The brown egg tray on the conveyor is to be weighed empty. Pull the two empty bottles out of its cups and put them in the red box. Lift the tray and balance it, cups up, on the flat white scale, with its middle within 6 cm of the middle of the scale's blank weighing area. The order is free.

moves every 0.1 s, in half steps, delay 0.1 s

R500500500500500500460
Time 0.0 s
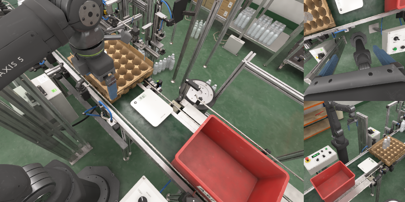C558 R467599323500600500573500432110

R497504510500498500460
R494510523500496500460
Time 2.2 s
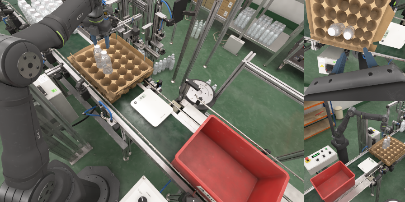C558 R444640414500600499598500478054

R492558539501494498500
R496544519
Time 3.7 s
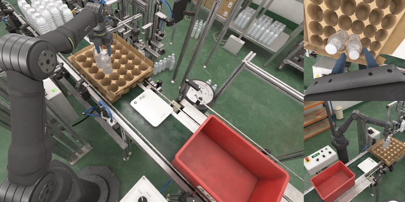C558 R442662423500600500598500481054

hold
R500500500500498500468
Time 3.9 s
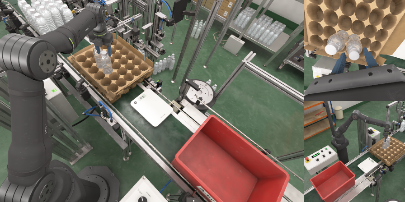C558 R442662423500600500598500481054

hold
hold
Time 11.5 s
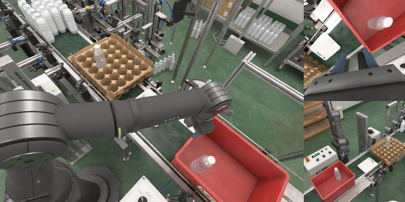C558 R546644312503600501540500408054

R423500580501480498500
R422500582503480500500
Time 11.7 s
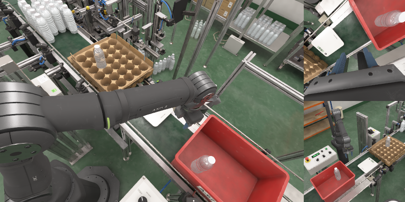C558 R538644320504600501547499412054

R422500582503480500500
R423498583501480498500
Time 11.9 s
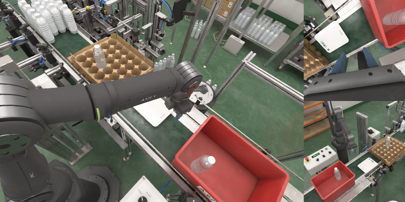C558 R529644329504600502553500415054

R422498582501478498500
R423500580503480500500
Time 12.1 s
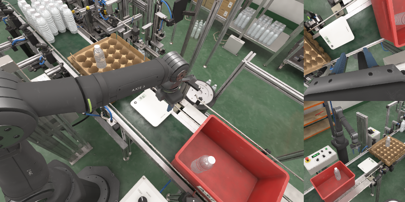C558 R521643338505600503560499420054

R422500582503480500500
R423500580502480501500
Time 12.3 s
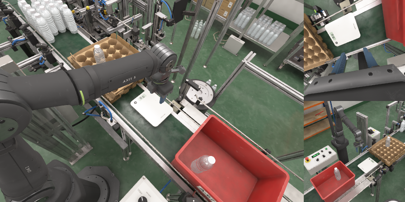C558 R513643347505600504566500425054

R423498580503480500500
R423500583503480500500
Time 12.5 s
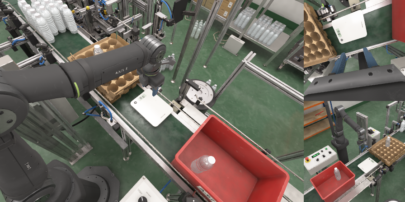C558 R504643355505600505571500430054

R421500583501478498500
R423500580501480498500
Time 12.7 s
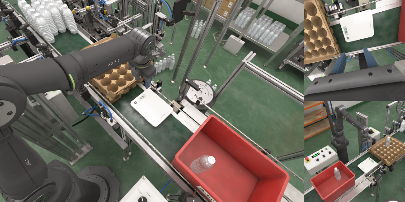C558 R496643364505600506576500435054

R423498580503480500500
R422500582503480500500
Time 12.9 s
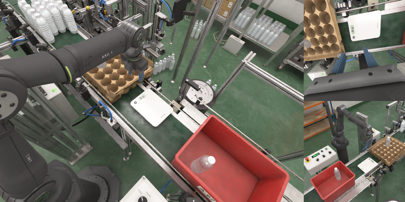C558 R488643373506600506581499441054

R422500582503480500500
R421500583503478500500
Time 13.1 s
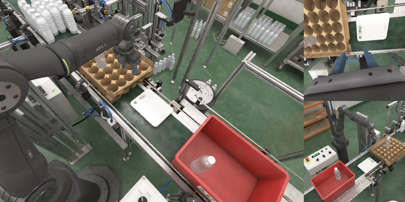C558 R479643381505600507585499447054

R424500581503480500500
R423500580503480500500
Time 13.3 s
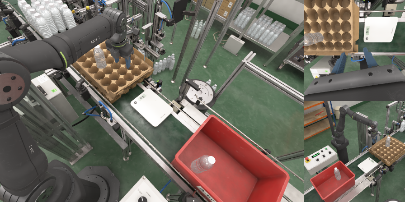C558 R471643390505600508589499455054

R422498582503480500500
R422500582503480500500
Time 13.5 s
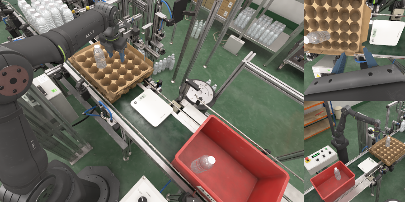C558 R463643399505599510592499461054

R422502582502480501500
R422500582503478502500
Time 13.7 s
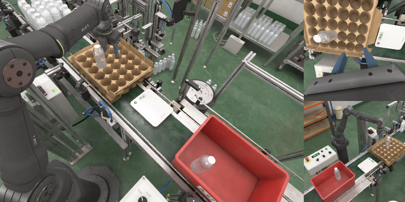C558 R454643407504599510595499468054

R421504583504478501500
R423508580503480500500
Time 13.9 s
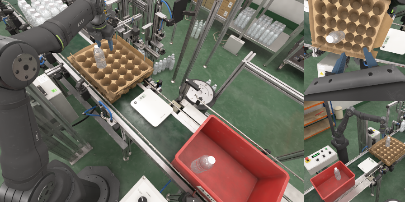C558 R446643416503599512597500476054

R426520575503482500500
R438528562503484500500
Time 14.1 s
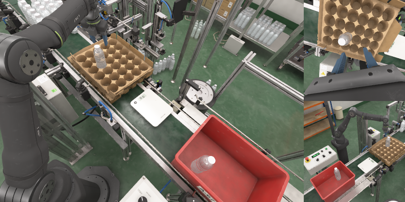C558 R438644425503599512599500483054

R460532542503490500500
R480532520502496501500
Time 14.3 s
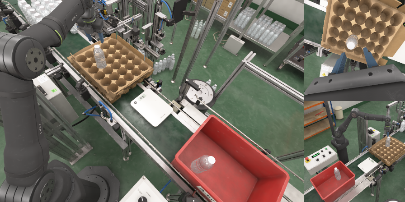C558 R431648431502599513599499488054

R493518507502498501500
hold
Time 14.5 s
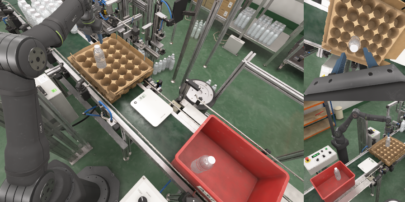C558 R430651432502599513599500489054

hold
hold
hold
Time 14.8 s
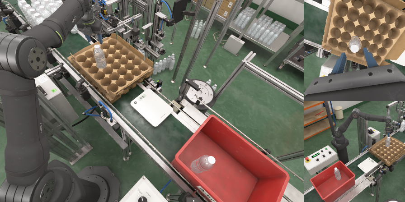C558 R430651433502599514599500489054

hold
R502514501
R502528504
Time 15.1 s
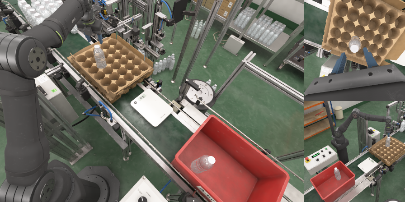C558 R430651433502599514599500489054

R502540504
R502542504
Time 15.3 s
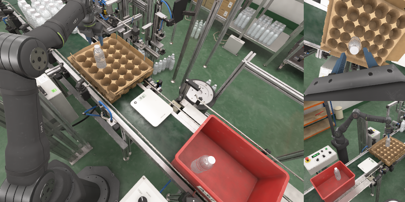C558 R430655433502599514599500489054

R502538504
R502528504
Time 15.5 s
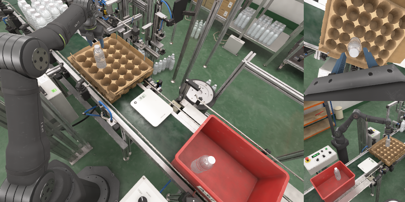C558 R430659434502599514599500489054

R502516501
hold
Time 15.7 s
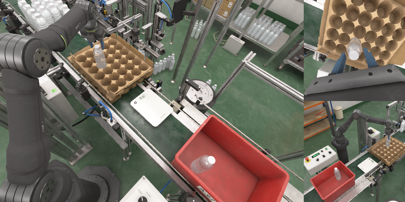C558 R431662434502599514599500489054

hold
R500500500500500500467
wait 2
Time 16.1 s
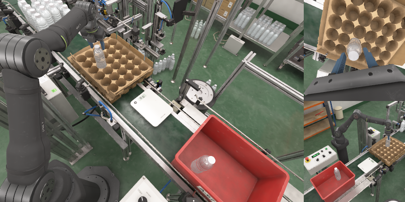C558 R431662434502599514599500489054

hold
hold
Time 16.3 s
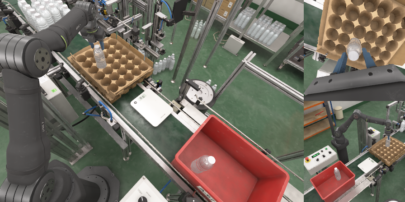C558 R431662434502599514599500489037

hold
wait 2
R500480500
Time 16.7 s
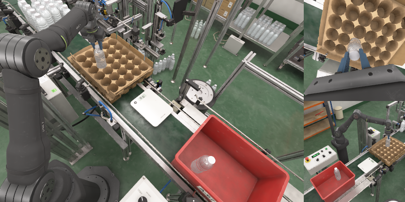C558 R431662434502599514599500489030

R500456500
R500426500
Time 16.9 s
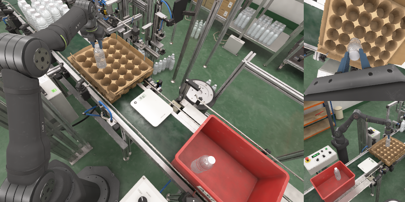C558 R431659434502599514599500489030

R501406498
R507392493500502500500
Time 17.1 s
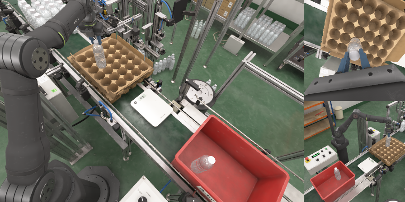C558 R431651434502599514599500489030

R518394486500504500500
R534400473500508500500
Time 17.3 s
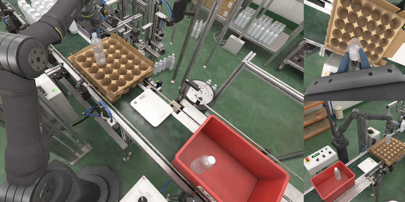C558 R432639433502599514599500488030

R549410459500512500500
R566428446500514500500
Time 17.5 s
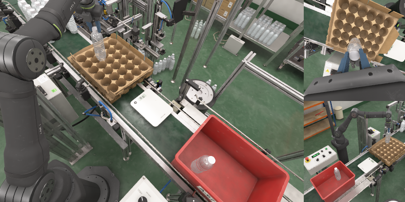C558 R436629430502599514599500485030

R577448437500516500500
R583468432498518499500
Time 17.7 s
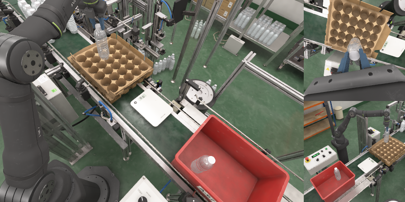C558 R443622423503599514598500480030

R587480430498520499500
R587490430499520502500
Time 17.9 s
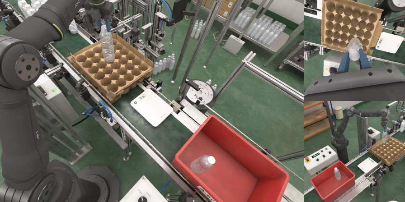C558 R452619416504599514596500473030

R591492425500520500500
R586494429498518499500
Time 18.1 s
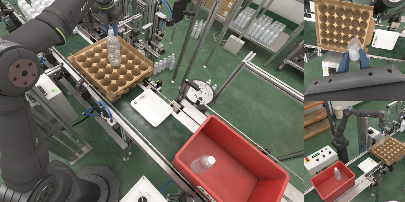C558 R462618408504599514594501466030

R590494426498518499500
R587494430500518500500
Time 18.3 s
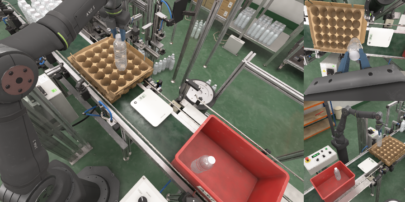C558 R471617400505599513591500460030

R587494427500520500500
R587494427498520499500
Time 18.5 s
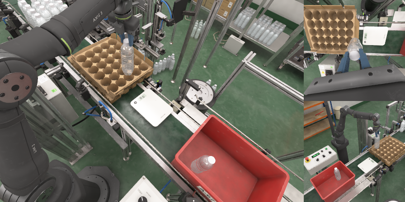C558 R481616393506599513589501453030

R591494425498520499500
R590494426500520500500
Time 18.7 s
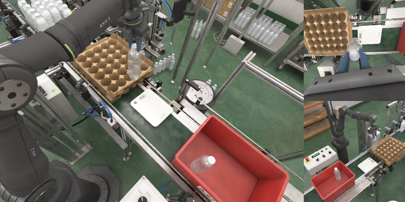C558 R490616385507599512585500447030

R590496426500520500500
R590494426498520499500
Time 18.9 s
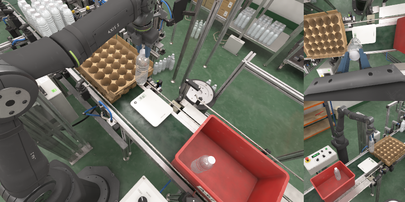C558 R500615377508599512581501441030

R587494430498518499500
R587494430500518500500
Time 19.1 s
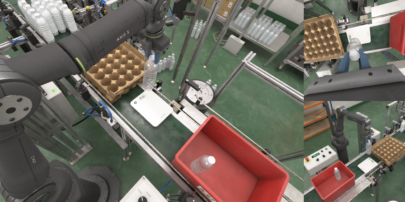C558 R509615369509599511576500435030

R590494426500520500500
R587494427498520499500
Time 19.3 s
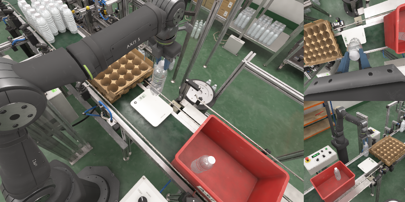C558 R519614361509599510572501430030

R590496426498520499500
R586494429498518499500
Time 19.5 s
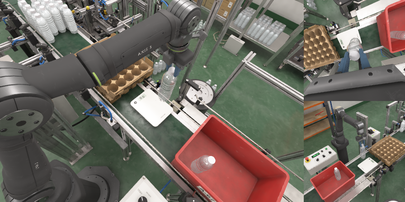C558 R528613353510599509566500425030

R589494428500518500500
R587496430501520498500
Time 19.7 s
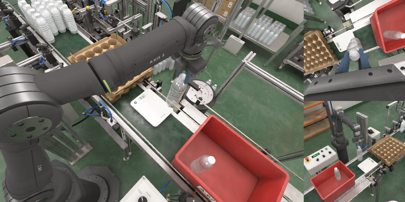C558 R538613345510599508561500421030

R587496427500520497500
R587494427498518499500
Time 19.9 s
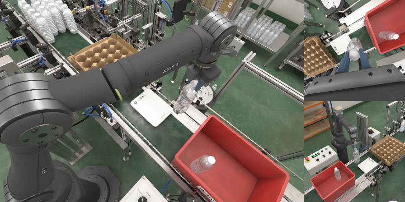C558 R547612338511599508555501416030

R590494426500520500500
R590496426500520500500
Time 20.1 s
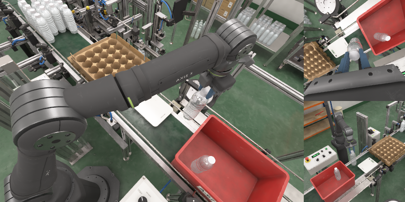C558 R557612330512599507549500413030

R586494429498518499500
R589498428498518499500
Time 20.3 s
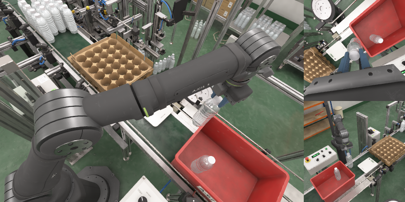C558 R566611322512599506542500409030

R586504429500520500500
R583526432500518500500
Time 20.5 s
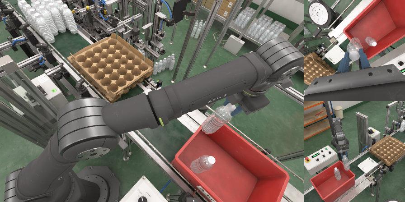C558 R575611314513599505536500407030

R572552441500516500500
R553580457498512499500
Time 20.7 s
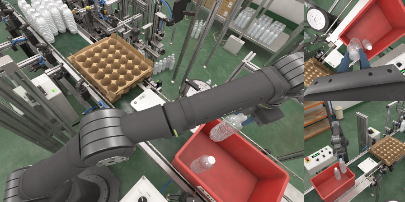C558 R584614307513599504530500405030

R531598473500508497500
R515608489
